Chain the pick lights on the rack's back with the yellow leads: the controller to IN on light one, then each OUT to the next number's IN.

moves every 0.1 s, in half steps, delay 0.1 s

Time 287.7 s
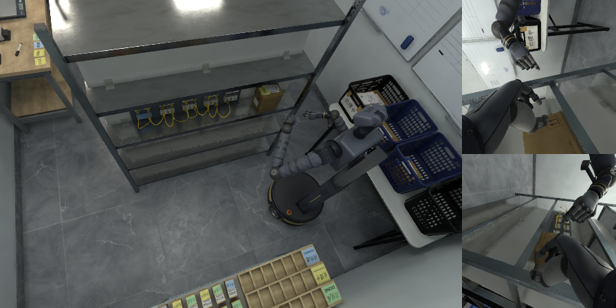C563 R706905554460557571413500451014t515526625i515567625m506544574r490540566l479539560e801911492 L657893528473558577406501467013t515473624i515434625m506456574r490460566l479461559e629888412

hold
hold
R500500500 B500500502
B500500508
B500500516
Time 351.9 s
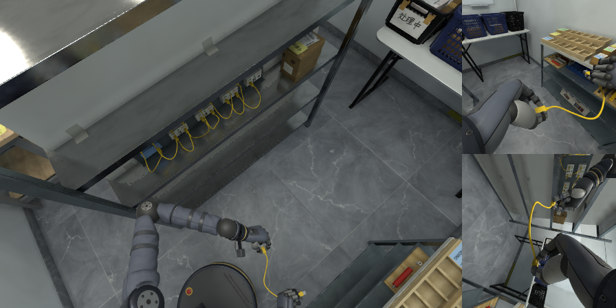C568 R547767206578557526468500595003t516534624i516559626m507544563r490542556l478541551e546751098 L516767247519583447407499464003t517465625i516441625m507455563r490457556l478458551e404728282

R500500502 B511500501
B515500501
B519500500
B523500500
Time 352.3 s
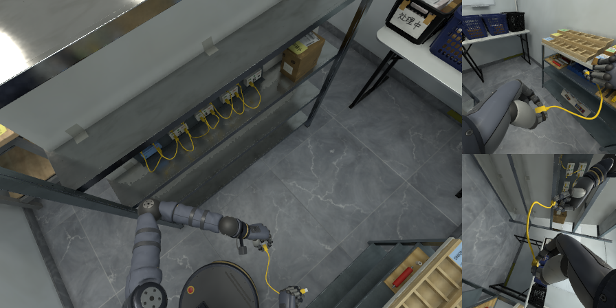C568 R551767210578557526468500595003t516534624i516559626m507544563r490542556l478541551e551752103 L520767251520583447407499464003t517465625i516441625m507455563r490457556l478458551e409728286

B528500500
B532500500
B536500500
B540500500
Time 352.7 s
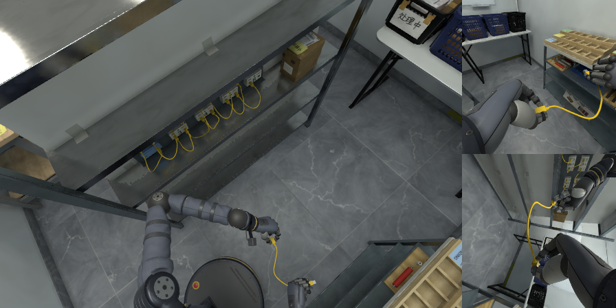C568 R559767217578557526468500595003t516534624i516559626m507544563r490542556l478541551e559752109 L528767258520583448407499464003t517465625i516441625m507455563r490457556l478458551e416728292

B543500501
B547500501
B550500500
B554500500
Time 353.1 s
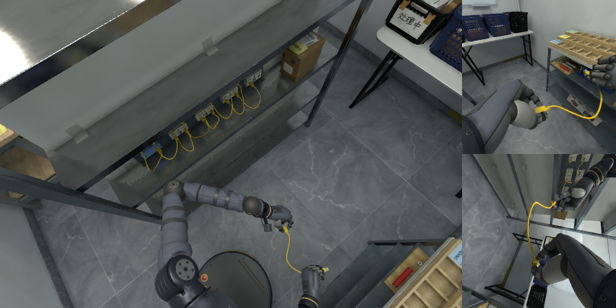C568 R573767229578557527467500595003t516534624i516559626m507544563r490542556l478541551e574752121 L542767270520583448407499463003t517465625i516441625m507455563r490457556l478458551e431728304

B557500501
B559500501
B562500500
B565500500
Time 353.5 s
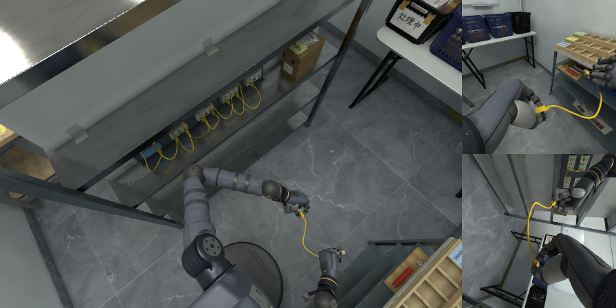C568 R596767247578557527467500595003t516534624i516559626m507544563r490542556l478541551e599752141 L564767288520583448407499463003t517465625i516441625m507455563r490457556l478458551e456728324

B567500501
B568500501
B570500501
L500500500 B571500500
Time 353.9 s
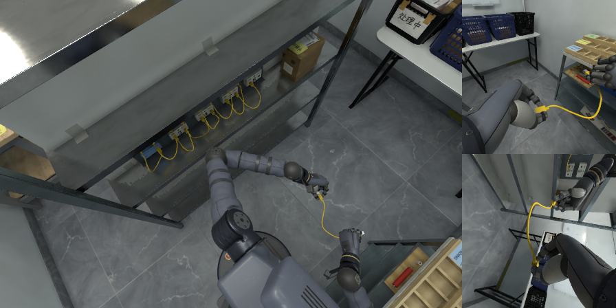C568 R616767264577557527467500594003t516534624i516559626m507544563r490542556l478541551e616752156 L584767304520583448407499463003t517465625i516441625m507455563r490457556l478458551e473728339

B572500500
B573500501
Rt501513496i503485494m500501500r499501499l500501500 B574500501
B575500501
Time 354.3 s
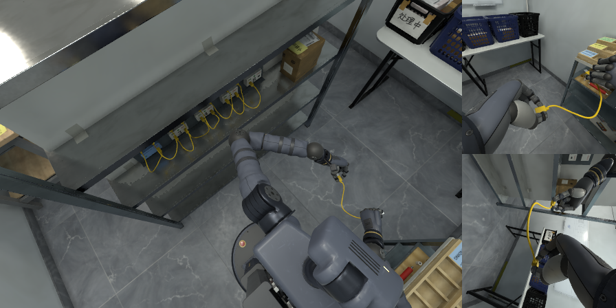C568 R640767284577557527467500594003t516534624i516559626m507544563r490542556l478541551e641752176 L609767325520583448407499463003t517465625i516441625m507455563r490457556l478458551e497728359

B575500501
B574500501
B573500500
B572500500
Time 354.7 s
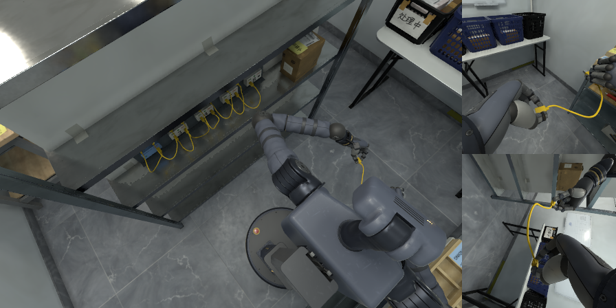C568 R666767305577557527467500594003t515533624i517558625m507545563r489543556l478542551e667752197 L635767346520583448407499463003t517465625i516441625m507455563r490457556l478458551e523728380

B572500500
Lt500487496 B571500501
B569500501
B567500501
